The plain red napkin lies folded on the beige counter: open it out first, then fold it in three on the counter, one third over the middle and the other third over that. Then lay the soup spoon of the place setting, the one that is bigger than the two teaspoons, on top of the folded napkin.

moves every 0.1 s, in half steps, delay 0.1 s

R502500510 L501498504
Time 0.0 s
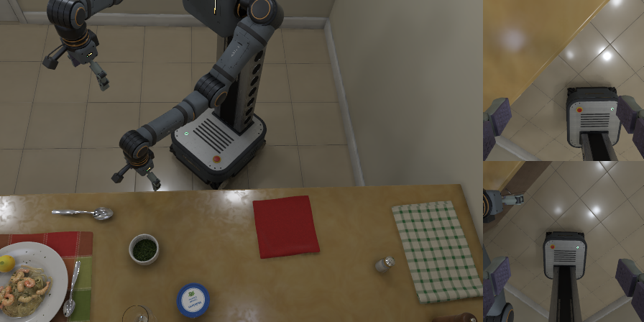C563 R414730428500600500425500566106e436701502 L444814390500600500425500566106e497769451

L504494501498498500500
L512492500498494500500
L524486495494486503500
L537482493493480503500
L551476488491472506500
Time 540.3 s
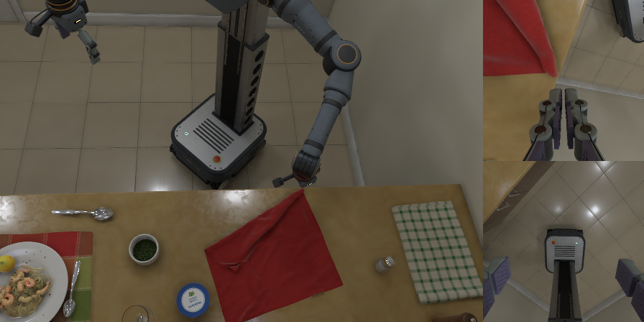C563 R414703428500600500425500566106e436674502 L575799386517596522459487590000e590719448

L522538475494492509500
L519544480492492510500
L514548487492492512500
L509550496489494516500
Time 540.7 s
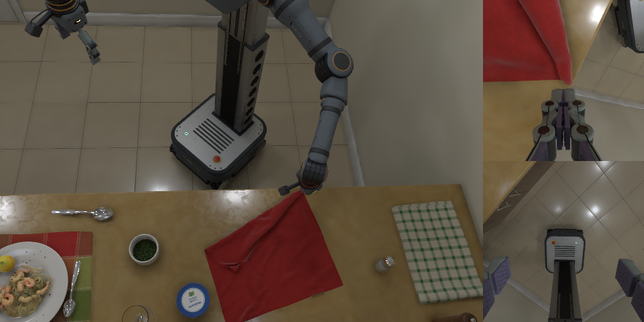C563 R414703428500600500425500566106e436674502 L578805382511597520456487589000e587727448

L507550503484494521500
L503546507482496522500
L503540507483498520500
L502532508486498513500
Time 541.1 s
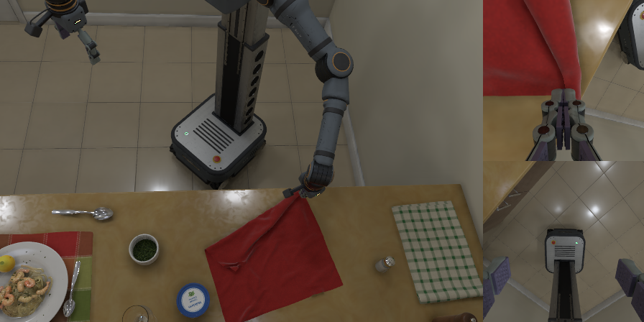C563 R414703428500600500425500566106e436674502 L579813381501599513455489589000e588729450

L501524506489500508500
R500500508 L501514506
L499506504
hold
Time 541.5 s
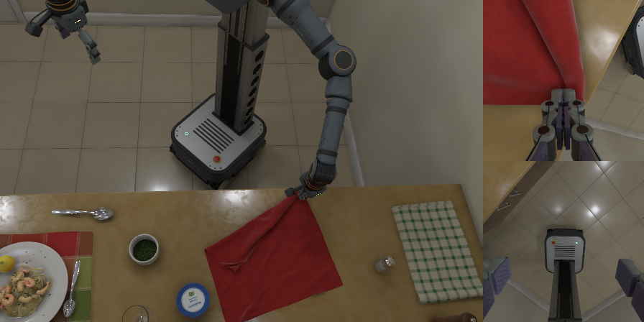C563 R414703428500600500425500566106e436674502 L579818381496600508456491589000e590728452

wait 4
L499496504
hold
L499496504
hold
hold
L499492504
L501488504
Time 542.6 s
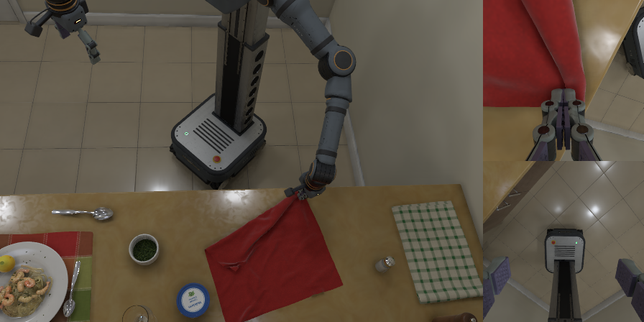C563 R414703428500600500425500566106e436674502 L579818381496600508456491589000e590728452

L500482502
L504480499
L509482492
L514488487
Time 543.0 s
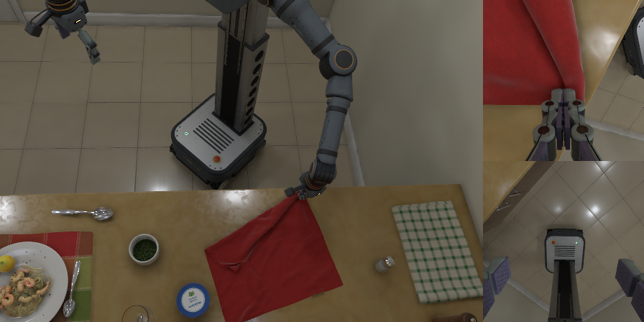C563 R414703428500600500425500566106e436674502 L579816381496600508456491589000e590727451

L517492484
L516498487
L511504492
L506510499
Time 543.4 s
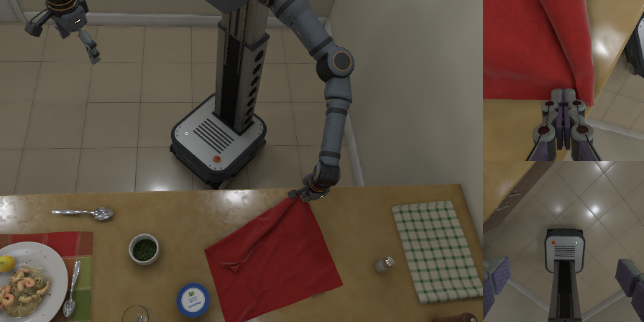C563 R414703428500600500425500566106e436674502 L581815378496600508456491589000e588729450

L503512504
L499514506
hold
hold
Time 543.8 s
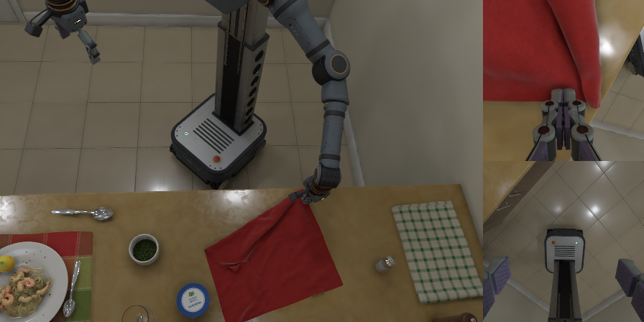C563 R414703428500600500425500566106e436674502 L582817378496600508456491589000e586732450

hold
L501498504
hold
hold
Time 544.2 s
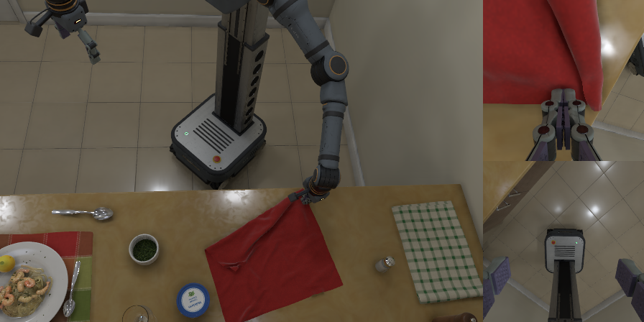C563 R414703428500600500425500566106e436674502 L582818378496600508456491589000e585733450

hold
hold
L501498504
hold
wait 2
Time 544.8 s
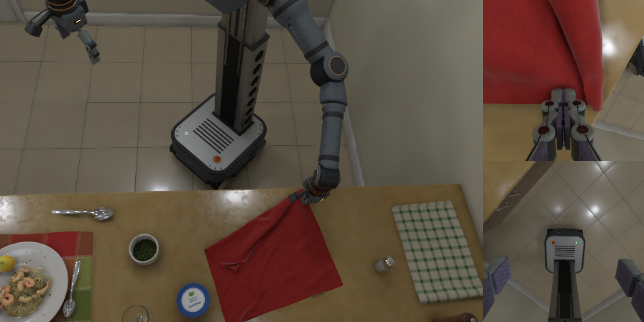C563 R414703428500600500425500566106e436674502 L582819377496600508456491589000e585733450

hold
L499498504
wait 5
L499500506
L501502506
hold
hold
hold
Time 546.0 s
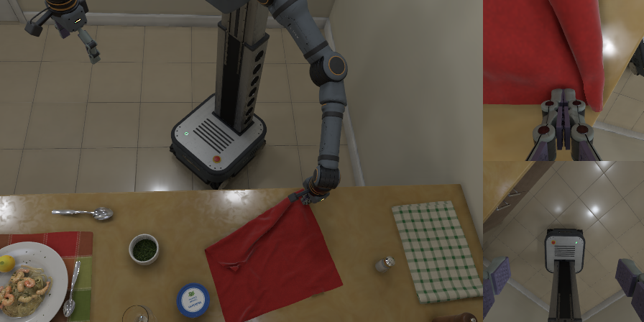C563 R414703428500600500425500566106e436674502 L582819377496600507456492589000e585733450

L501498506493498497522
L498496513489498494500
L494496513
L494498513493500497500
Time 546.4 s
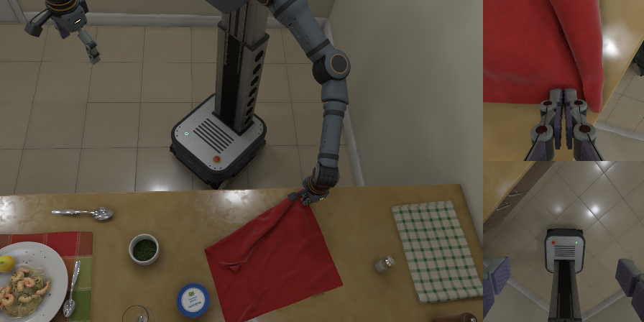C563 R414703428500600500425500566106e436674502 L582819378498600504455495589008e586732451

hold
hold
hold
hold
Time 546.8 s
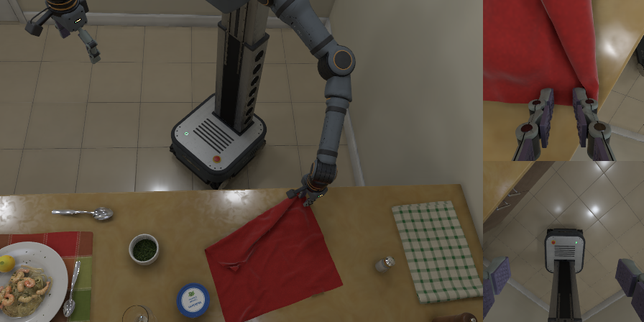C563 R414703429500600500425500566106e436674502 L581818378499600502455498589022e589728452

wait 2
L503502504500500500518
L504502499
L504502499498500500500
hold
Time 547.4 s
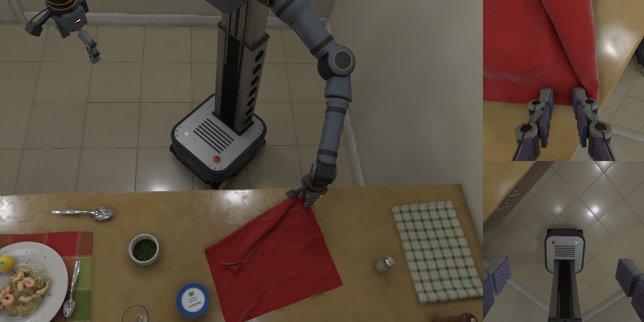C563 R414703429500600500425500566106e436674502 L581818378499600502455498589027e589729452

hold
L501500504
hold
hold
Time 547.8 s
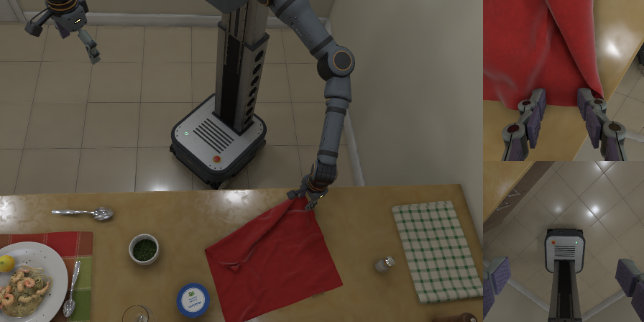C563 R414703428500600500425500566106e436674502 L582819378499600501455498589040e589729452

hold
hold
L502502500500500500515
L505504495
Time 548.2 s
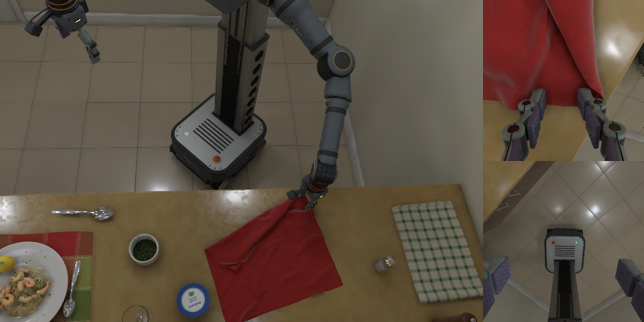C563 R414703428500600500425500566106e436674502 L582819378499600501455498589040e589729452

hold
hold
L500500502500500500497
L501500504
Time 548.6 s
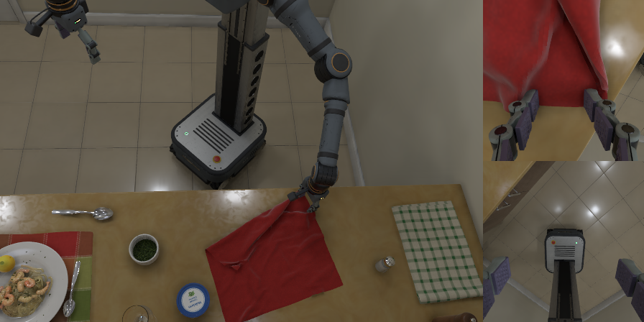C563 R414703428500600500425500566106e436674502 L582819377499600502455498589055e588731451

hold
hold
hold
hold
L504502499500500500514
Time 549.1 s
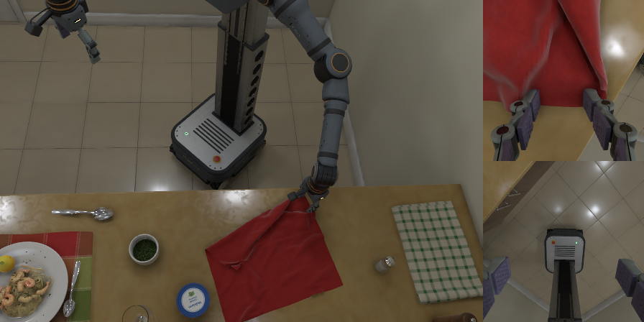C563 R414703428500600500425500566106e436674502 L582819376499600502455498589053e587731451

L506504497
L506504497
hold
L500500502
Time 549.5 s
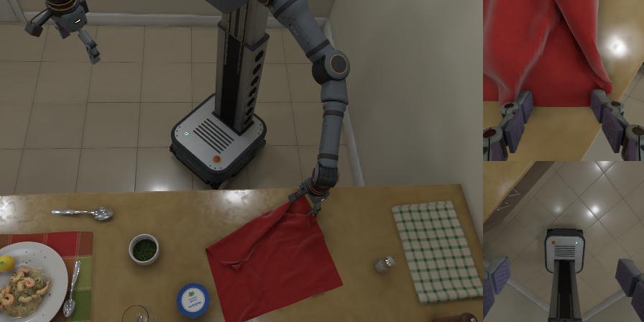C563 R414703428500600500425500566106e436674502 L583820375499600502455498589067e586732451

hold
hold
hold
hold
hold
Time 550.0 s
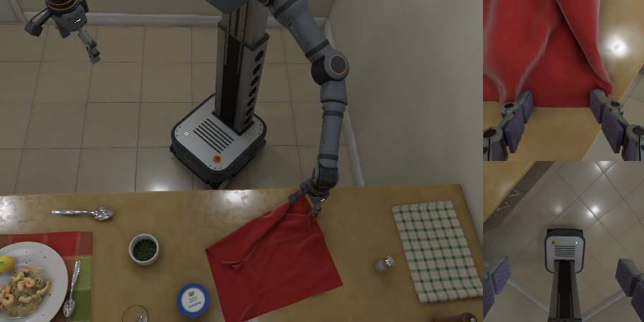C563 R414703428500600500425500566106e436674502 L583820375499600502455498589068e586733451

L502502500500500500512
L506506497
hold
L502502500
L501500504500500500497
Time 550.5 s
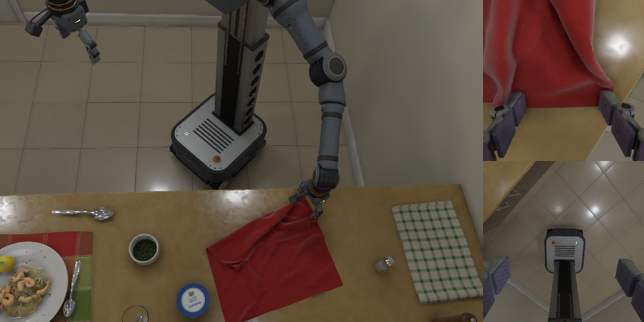C563 R414703428500600500425500566106e436674502 L583820374499600502455498589081e584734450

hold
L499500504500500500508
L499500504500500500490
L499502506500500500505
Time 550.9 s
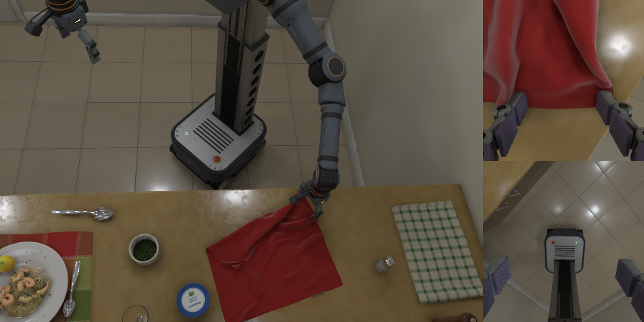C563 R414703428500600500425500566106e436674502 L584820374499600501455498589078e584734450

L499500504500500500490
L501502506500500500505
L501498504500500500494
hold
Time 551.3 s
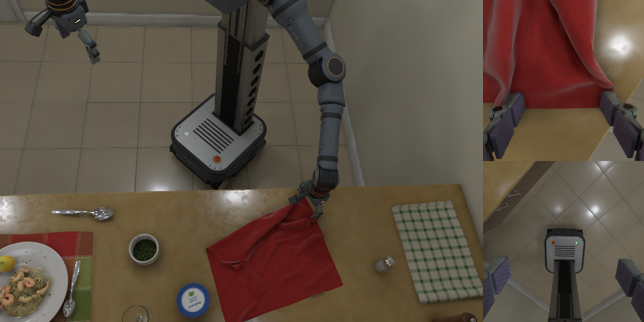C563 R414703428500600500425500566106e436674502 L583820374499600501455499589080e584734450

hold
hold
hold
hold
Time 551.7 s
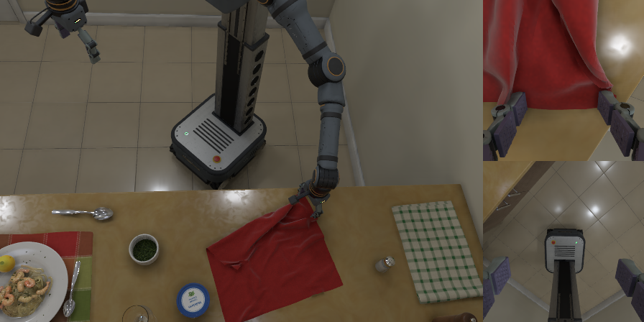C563 R414703428500600500425500566106e436674502 L584820374499600501455499589079e584734450

hold
L498500511
L495500515
L492500520
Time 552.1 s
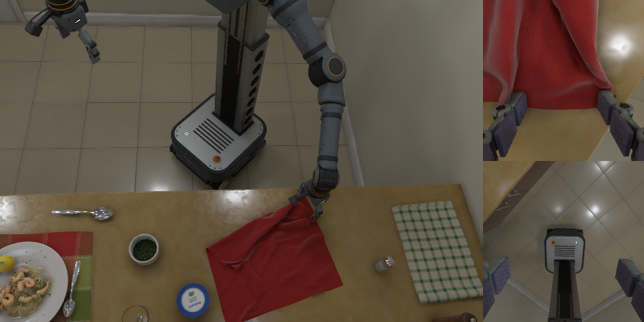C563 R414703428500600500425500566106e436674502 L583820374499600501455499589079e584734450

L489500527
L486500535502500502500
L483500540
L482500544
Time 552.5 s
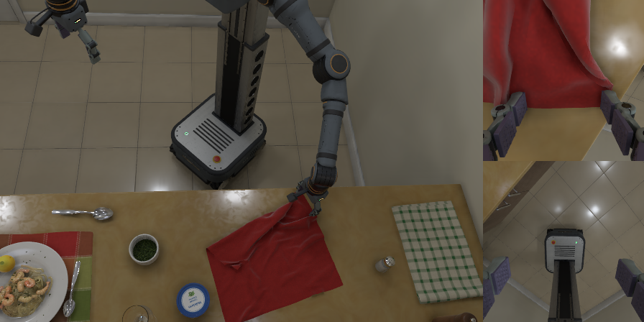C563 R414703428500600500425500566106e436674502 L582820376500600500455499589080e587732452

L482500544
L484498542
L485498540505500503500
L486498533
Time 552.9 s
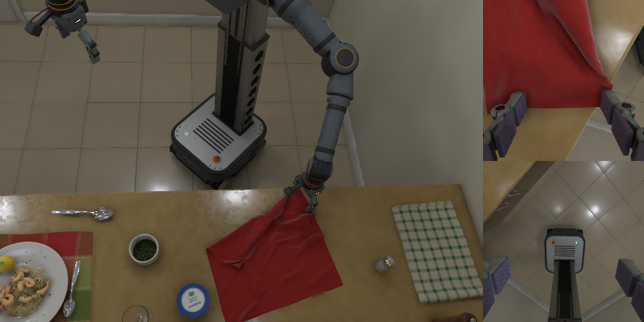C563 R414703429500600500425500566106e436674502 L580820382500600501455499589080e592725453

L489500529
L492500522
hold
hold
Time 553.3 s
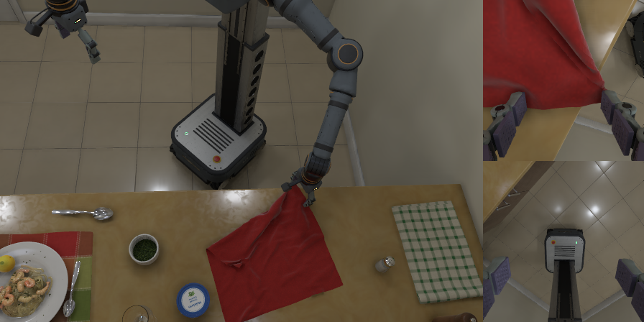C563 R414703429500600500425500566106e436674502 L578820385499600501455498589080e593720452

L500500510
hold
hold
L501492506506500499500
L501484504509502494500
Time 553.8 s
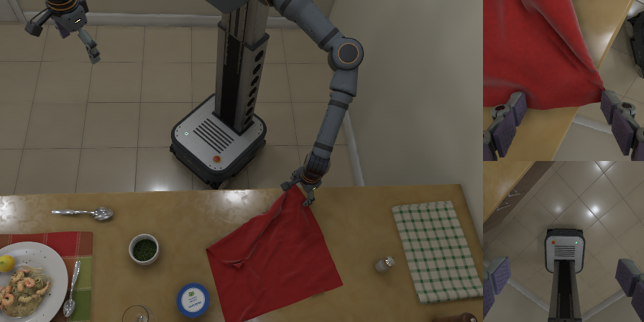C563 R414703428500600500425500566106e436674502 L578820385499600501455498589080e594720452

L497470496510504490500
L493454485510504488504
L482438471506506489500
L474428458500508492500
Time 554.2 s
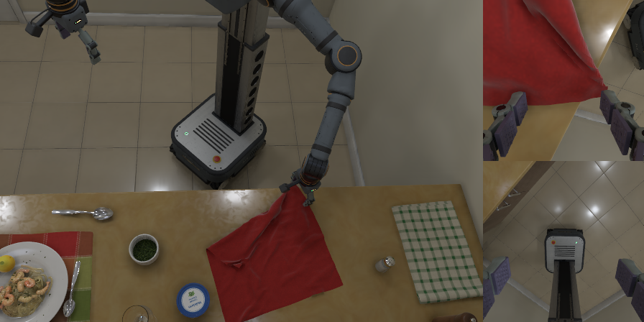C563 R414703428500600500425500566106e436674502 L577816384503600506457496590079e592722452

L461422444497508494500
L453422436493510495497
L446428429491510498500
L441434428487510496500
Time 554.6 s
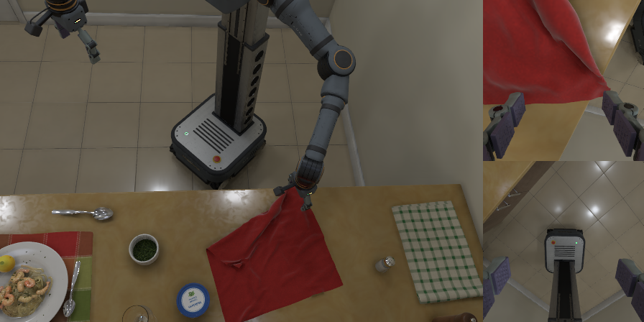C563 R414703428500600500425500566106e436674502 L572805375507600505460498592083e588726449

L437442427484514499500
L433448427478518500500
L431454428474522501500
L427458427470524502500
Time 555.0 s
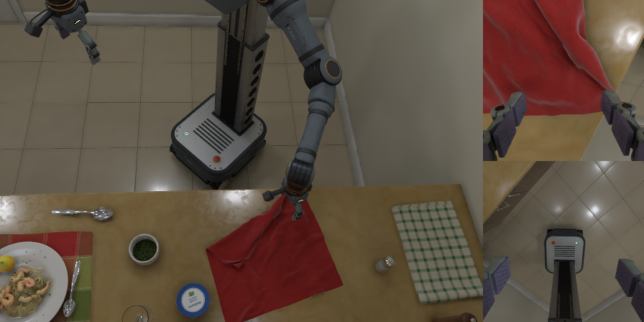C563 R414703428500600500425500566106e436674502 L562797363507600497467505594081e580732445

L424460425470526502500
L422462423468526502500
L422466421470526502500
L420470424470526502500
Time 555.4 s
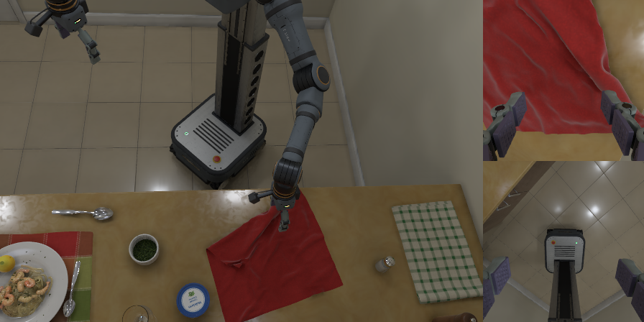C563 R414703428500600500425500566106e436674502 L551792352505598481480519596081e572736442

L418476424470526502500
L417480428470524502500
L414482433471524499500
L413484437473522497500
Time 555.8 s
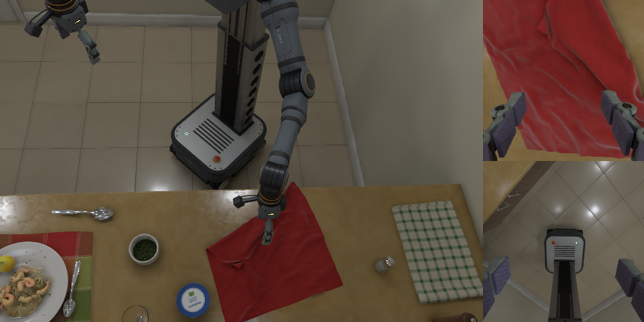C563 R414703428500600500425500566106e436674502 L539789340500594467492533594080e561739438

L414488445475522497500
L420490454477518496500
L434492466481516496500
L450494475485512497500
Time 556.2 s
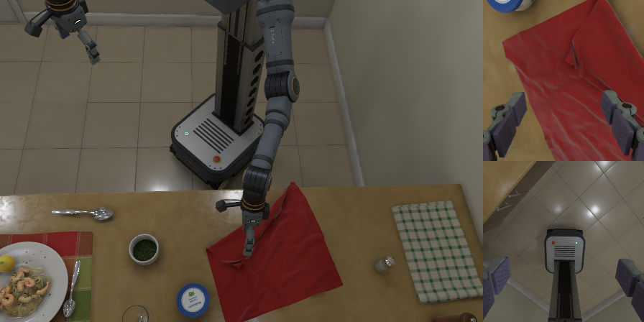C563 R414703428500600500425500566106e436674502 L526787331498590456502544590081e550740436

L469496486
hold
hold
hold
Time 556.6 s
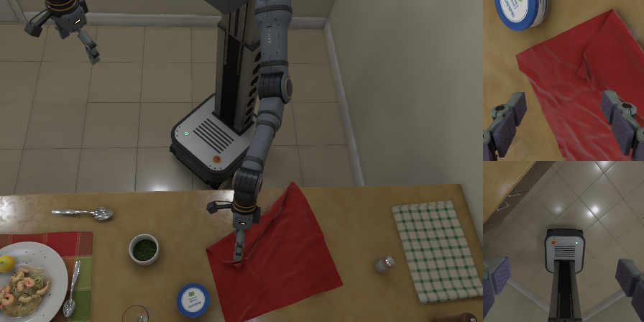C563 R414703428500600500425500566106e436674502 L521787328497588452507548588080e545739435

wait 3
R502504510 L501500504
R502518510e500516498 L501514504e493510497
R502536510e500534498 L501532506e491528498
R502556510e500550500 L501552506e491544498
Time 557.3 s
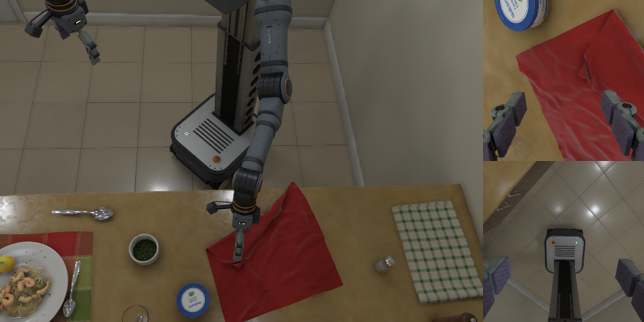C563 R414704428500600500425500566106e436674502 L521788328497588452507548587081e544740435

R502568510e500558500 L501564504e491556498
R502574510e500562500 L501570504e491560498
R502570512e500566500 L499566504e491562498
R502564512e498570498 L499560504e493562497
